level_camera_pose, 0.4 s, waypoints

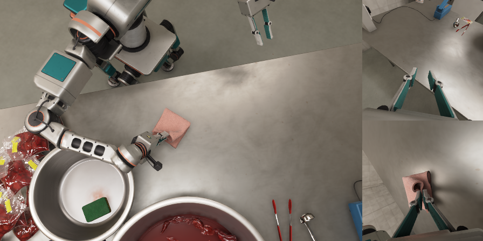R -67 1178 240, 44 78 45, -41 61 -68, 4. L 326 1028 603, 40 74 -54, -80 0 -60, 36. Camera 1219, 0 97 25, 100 0 0
R483794310544578545459561432004 L582757401540574446420500440036

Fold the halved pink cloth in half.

R483795310544578545459562433015
